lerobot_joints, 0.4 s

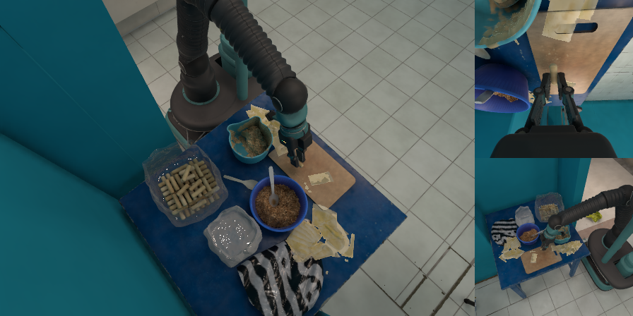R joints -85 15 91 2 54 -5, 109 604 59, 1 34 -94, -100 1 0, 12. Torso joints 94. Camera 422 738 764, -24 -33 -91, -76 65 -4
{"j1.pos": -84.8, "j2.pos": 15.1, "j3.pos": 91.0, "j4.pos": 1.7, "j5.pos": 54.2, "j6.pos": -5.5, "grip.pos": 13, "t1.pos": 94.5}

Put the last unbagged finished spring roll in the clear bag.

{"j1.pos": -83.8, "j2.pos": 14.1, "j3.pos": 89.1, "j4.pos": 1.5, "j5.pos": 57.1, "j6.pos": -4.8, "grip.pos": 13, "t1.pos": 94.5}
